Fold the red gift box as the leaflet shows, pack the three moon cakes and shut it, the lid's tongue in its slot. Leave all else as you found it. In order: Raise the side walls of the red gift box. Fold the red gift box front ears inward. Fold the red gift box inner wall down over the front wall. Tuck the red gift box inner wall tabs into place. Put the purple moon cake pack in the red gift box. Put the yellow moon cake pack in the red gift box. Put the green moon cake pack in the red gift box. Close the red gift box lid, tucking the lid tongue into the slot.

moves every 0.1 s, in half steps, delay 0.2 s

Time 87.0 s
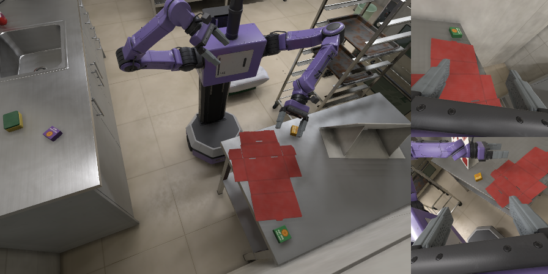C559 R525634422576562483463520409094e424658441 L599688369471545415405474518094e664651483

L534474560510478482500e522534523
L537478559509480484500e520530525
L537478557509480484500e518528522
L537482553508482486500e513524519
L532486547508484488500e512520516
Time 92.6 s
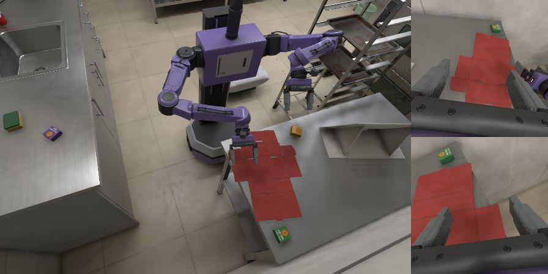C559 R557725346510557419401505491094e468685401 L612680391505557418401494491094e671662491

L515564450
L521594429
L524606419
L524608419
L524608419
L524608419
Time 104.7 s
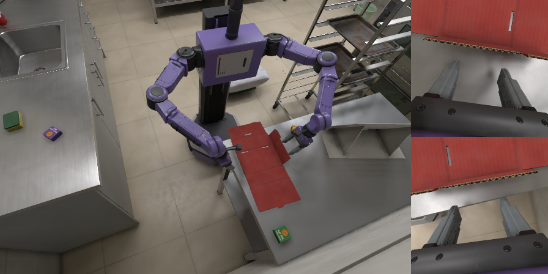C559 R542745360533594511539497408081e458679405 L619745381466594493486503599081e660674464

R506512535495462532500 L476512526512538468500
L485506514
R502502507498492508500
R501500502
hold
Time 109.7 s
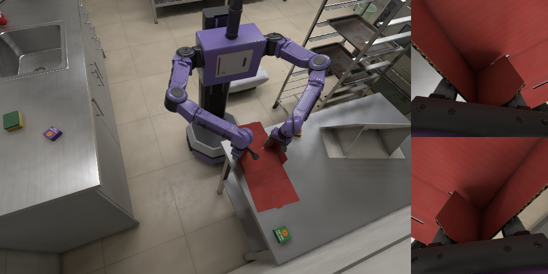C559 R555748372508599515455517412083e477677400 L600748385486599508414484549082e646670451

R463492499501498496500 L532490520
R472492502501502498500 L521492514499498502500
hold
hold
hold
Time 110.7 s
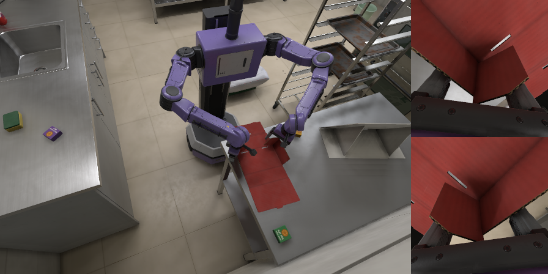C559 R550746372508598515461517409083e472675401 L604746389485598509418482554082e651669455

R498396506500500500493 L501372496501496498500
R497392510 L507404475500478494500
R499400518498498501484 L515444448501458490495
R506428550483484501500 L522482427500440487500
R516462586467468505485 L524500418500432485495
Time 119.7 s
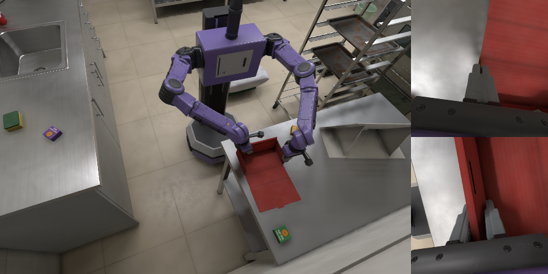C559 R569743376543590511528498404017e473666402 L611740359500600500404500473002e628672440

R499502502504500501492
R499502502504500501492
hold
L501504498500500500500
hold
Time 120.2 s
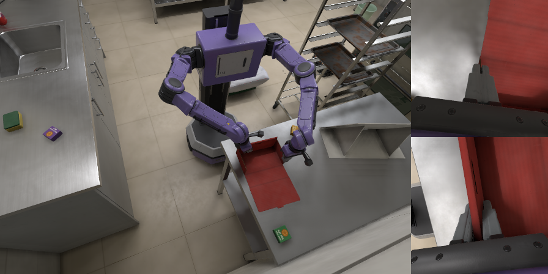C559 R569743376543590511527499404015e473666402 L611740359500600500404500474002e627672440

hold
hold
R499502502502500501514
R499502502502500501513
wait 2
R501500498502500501472
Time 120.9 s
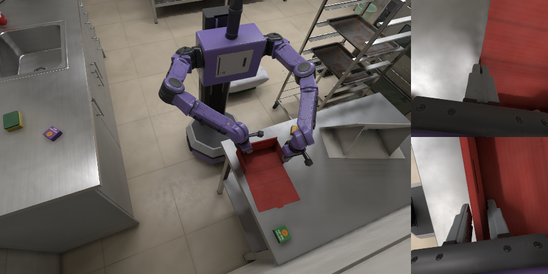C559 R569744376542590512527499404028e473666402 L611740359500600500404500474002e627672440

hold
hold
hold
R500502500500500500500
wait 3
L502504499500500500522
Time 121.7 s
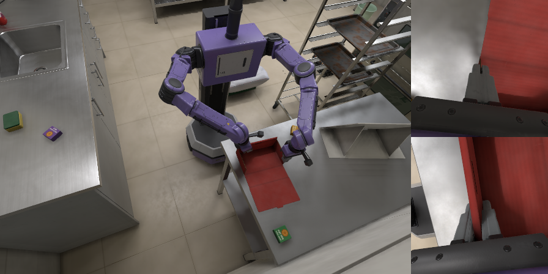C559 R569744376542590512527500404014e473666402 L611740359500600500403500474002e627672440

hold
hold
hold
L499494502499498502500
L494468513499498516500
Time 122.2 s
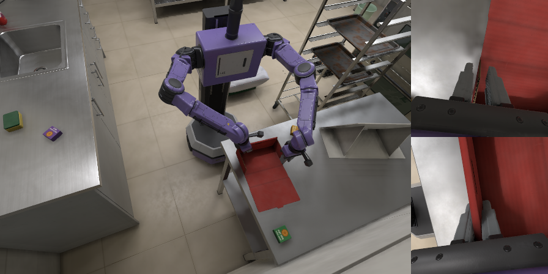C559 R569744376542590512527500404014e473666402 L611740359500600500403500474024e628672440

L488442526496496534497
L482430539495496553507
L479434550494496563496
L475446555492496569500
L472456559492496571492
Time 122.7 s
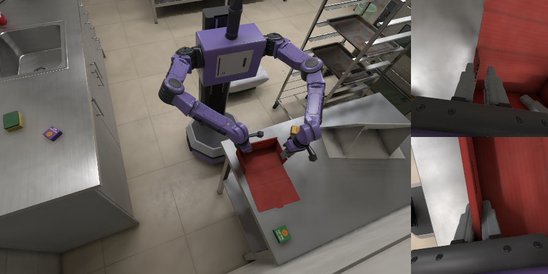C559 R569744376542590512527500404013e473666402 L609732364478598497406478472021e639669446

L471464564491496572500
L469470570491496572495
L463488577492496569500e583560587
R500502500 L460506578494496561494e569560585
R500512500 L467522561496496543500
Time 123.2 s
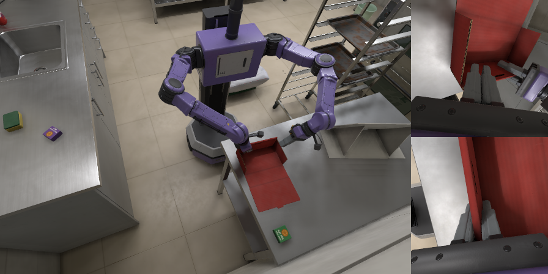C559 R569744376542590512527500404013e473666402 L603725376437577491427437473006e659677462

R500522500 L480532538
R500530500 L491532516
R500536500 L497532503501500504500
R500542500 L501530498
R500546500 L501534498
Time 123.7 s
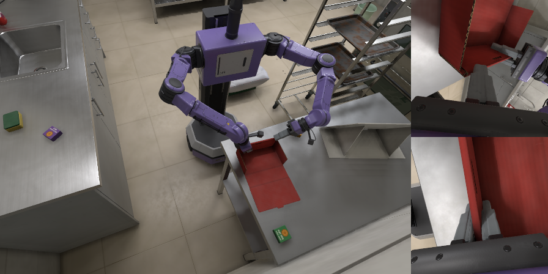C559 R569744376543590510527498404013e474666402 L599728384424564487441424473000e665683470

hold
hold
hold
R501546498506500502505
R501548498 L502532494
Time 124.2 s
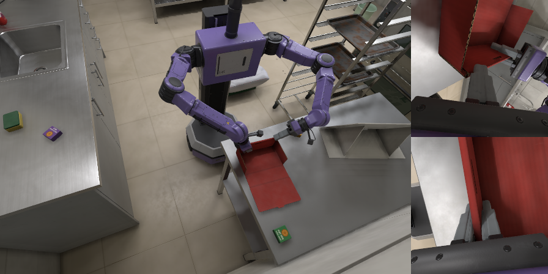C559 R569744376543590509527497404013e474667402 L599729384423562486442423474000e665685470

R501548498506500502509
hold
R502530501504498499514
hold
R502528499505500497487 L501532496
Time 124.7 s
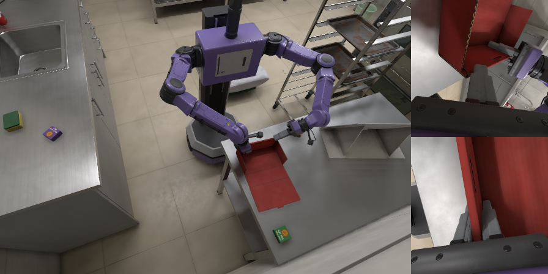C559 R568747376541591510527498404029e475667402 L599729384423562487442423474000e665685470

hold
hold
hold
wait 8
R504526499506498495484
hold
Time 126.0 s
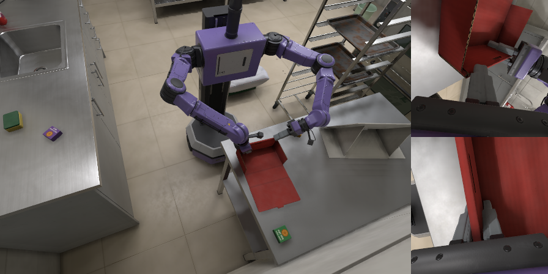C559 R568747376540591510527498404016e475667402 L599729384423562487442423474000e665685470

hold
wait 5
R504526501506498495505
hold
R504526499506500495509
hold
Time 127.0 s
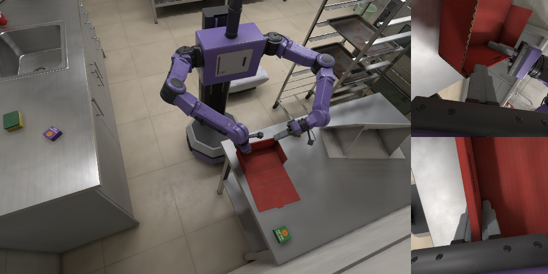C559 R568747376540591510527499404014e475667402 L599729384423562487442423474000e665685470

R504526499504500495515
hold
R504524499504500495487
hold
hold
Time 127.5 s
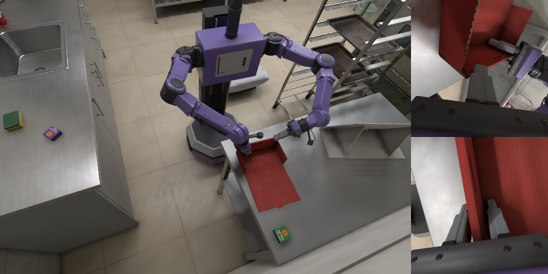C559 R568747376540591510527498404016e475667402 L599729384423562487442423474000e665685470

hold
hold
hold
hold
hold
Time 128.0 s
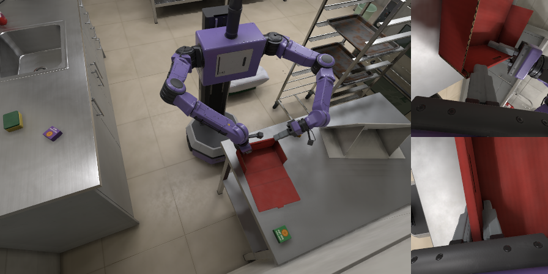C559 R568747376541591510527498404016e475667402 L599729384423562487442423474000e665685470

hold
hold
hold
hold
hold
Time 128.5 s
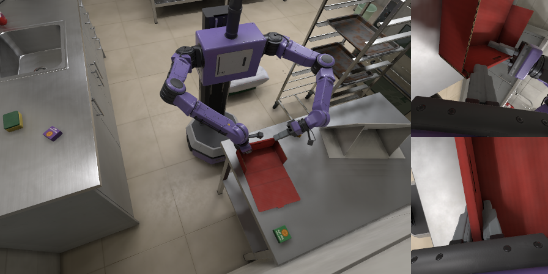C559 R568747376541591510527498404016e475667402 L599729384423562487442423474000e665685470

E496498
E477492
E447483
E411472
E380462
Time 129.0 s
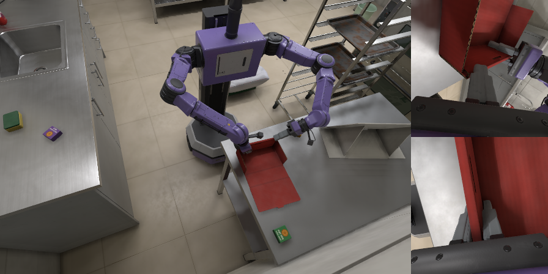C559 R568747376541591510527499404016e475667402 L599729384423562487442423474000e665685470

E358454
E349452
E354453
E373459
E403469
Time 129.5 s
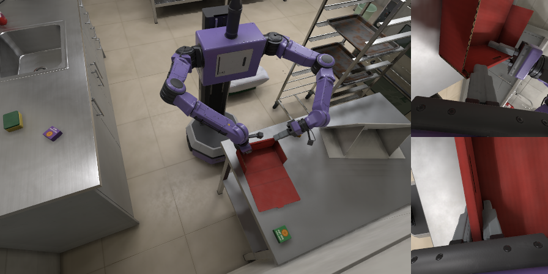C559 R568747376541591510527499404016e475667402 L599729384423562487442423474000e665685470

E440481
hold
hold
hold
hold
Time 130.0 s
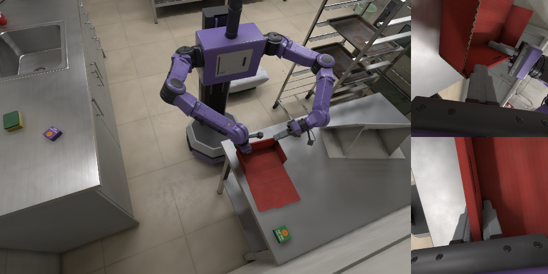C559 R568747376541591510527499404016e475667402 L599729384423562487442423474000e665685470

hold
hold
R503502500504498496518 L510496498
R501476499 L523464502
R496440496 L550432509
R490402496 L571410518498500496514
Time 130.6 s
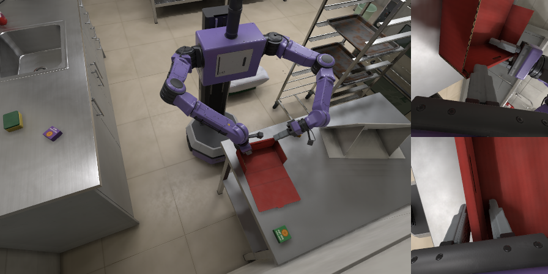C559 R568746376541591511527500404034e475667402 L601727384423563488442424473000e665684470

R482376499 L563422524481502482500
R474374498500502497503 L543450522464504468514
R446392487500512497500 L524478515449504455500
R415412477498526496503 L517488508442504450514
R385434470497538497500 L514488508439504448500
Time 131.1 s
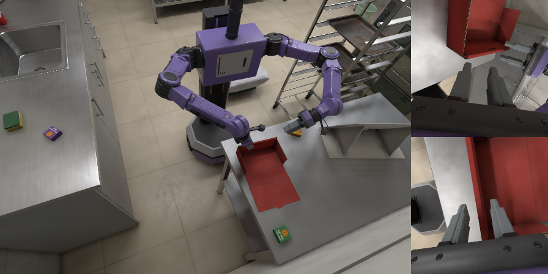C559 R565726375543590511526499403037e467659405 L610716387432570479432429484028e670677480

R366448469496544496504e380484562 L512484508439504448514
R358460467496546496500 L513484510438504446500
R356466465497548494503 L514484508436504448514
R355472464497548494500 L514482508436506448500
R352474464496550496504 L512480508439506448514
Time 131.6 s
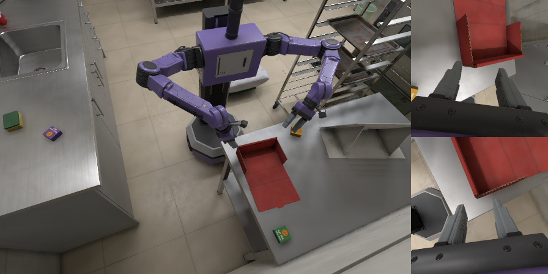C559 R540715369547588496498496400047e445656417 L613713389458575450410457510070e673674492

R351476466496550496500 L510478510439504448500
R349476464494550494503 L510478510442504451500
R349478464494550494500 L507482507457502464500
R349478464496550496503
R349478464496550496500
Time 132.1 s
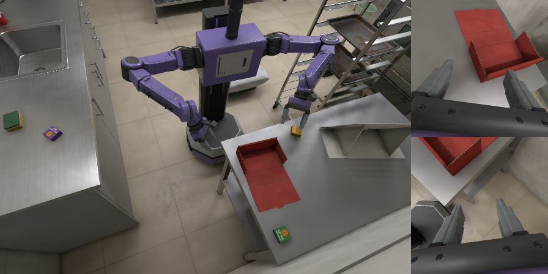C559 R508709361546585475463493407057e426666433 L616709391480559422403498523084e675675502

R348480463496550496504
R346480461496550496500
R346480461496550496503
R345480463496550496500
R345480463496550496503
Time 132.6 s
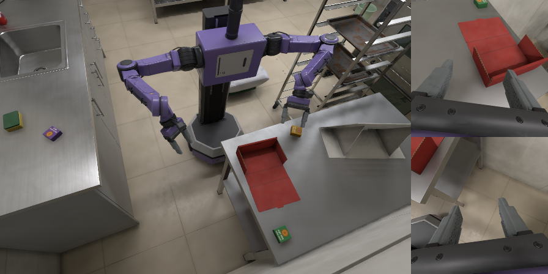C559 R479704354539582458435493425064e417681445 L616709390481558421403500523084e675675502

R344482464496550496500
R344480464496550496504
R342480466496550496500
R342480466496552496503
R341480467496552496500
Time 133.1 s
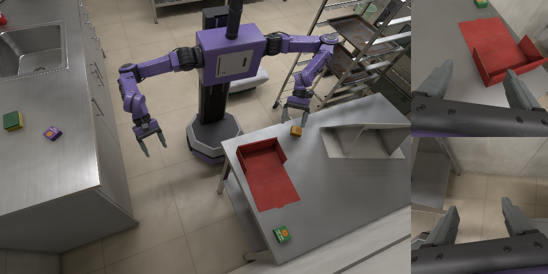C559 R449700347526579445414494450074e416690451 L616709390481558421403500523084e675675502

R342482466494552497504
R339482466494552497500
R341482467493552496503
R341480467494550494500
R339480469494550494503
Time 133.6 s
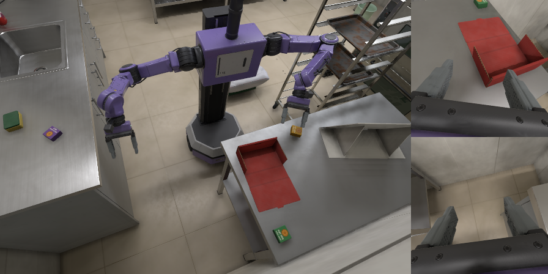C559 R419696340509577436402497482081e416690451 L616709390481558421403500523084e675675502

R339480469496550496500
R348482471494548497500
R388486479496538499500
hold
R472494495
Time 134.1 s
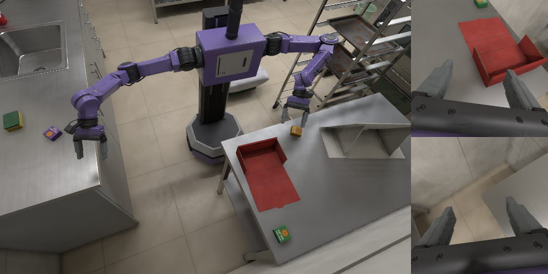C559 R391693335493575434401500511084e416683447 L616709390481558421403500523084e675675502

hold
hold
hold
R500500500 B500500499
B497500490
B493500473
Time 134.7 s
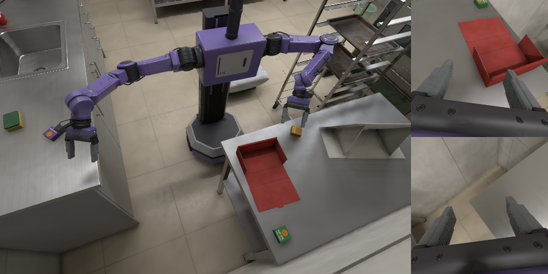C559 R389693334490574434401500514084e417681446 L616709390481558421403500523084e675675502

R496500504 L499498501499502499500 B488501453
L494496503 B485501439
R492500506 B482501433
B483501436
B485501444
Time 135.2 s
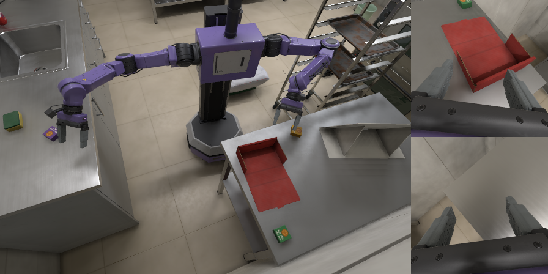C559 R362693366480574436405500530084e408681472 L595709386469558424408501538084e671675487

B490501459
R504500498 B495500479
R503500495 B505500492
R506500492 L504502497 B521500492
R505502491 L505504496 B538500483
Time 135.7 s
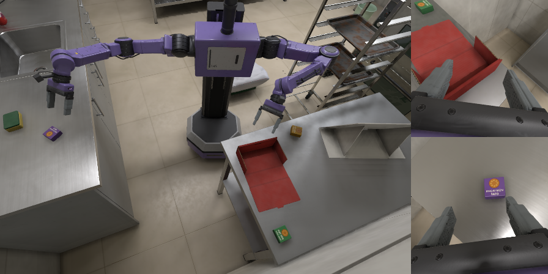C559 R345692394472574439409500541084e403682493 L578708384460558429413501550084e667675474

B550499476
R495508491 L498506490 B554499474
B550499475
B540500481
R504496506 B524500488
